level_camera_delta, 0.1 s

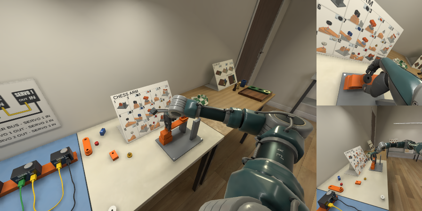R 54 463 507, 2 100 -1, -15 1 99, 32, tips 15 23 124, 24 70 126, 6 71 125, -10 41 63, -22 39 57. Base. Head -44 33. Camera 1370, 0 54 84, 100 0 0

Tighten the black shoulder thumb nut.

R500500500501453502499t500500500i500500500m500500500r500500501l500500501 B500500500 E500500
